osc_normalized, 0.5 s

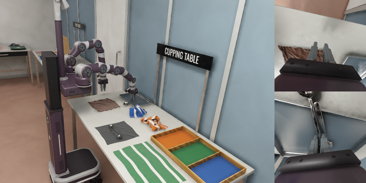R 633 -33 30, 16 6 -98, -36 93 0, 11. L 399 205 83, 0 0 -100, 100 -1 0, 22. Base. Camera -451 -1715 885, 52 77 -36, 84 -54 6

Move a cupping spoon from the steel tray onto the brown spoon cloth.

[-0.179, 0.025, 0.232, -0.003, 0.005, 0.176, 1.00, 0.000, 0.000, 0.000, 0.000, 0.000, 0.000, 0.53, 0.000, 0.000, 0.000]
